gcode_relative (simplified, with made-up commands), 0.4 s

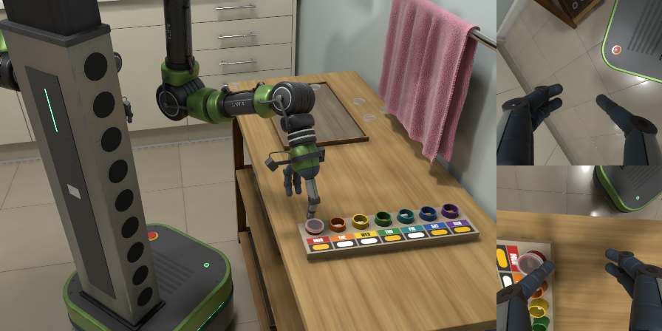R 31 -566 805, 0 0 -100, 59 81 0, 75, tips 0 -47 145, 12 46 147, -12 46 146. L 188 236 687, 34 5 -94, -93 -14 -34, 49, tips 0 34 146, 12 -33 147, -12 -33 147. Base. Camera -734 -982 1482, 67 49 -55, 58 -81 -3

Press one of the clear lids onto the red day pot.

T1 G91 G1 X0.7 Y0.6 Z3.6 A0.0 B0.0 C0.0 S75.8
T2 G91 G1 X0.0 Y0.0 Z0.0 A0.0 B0.0 C0.0 S49.4
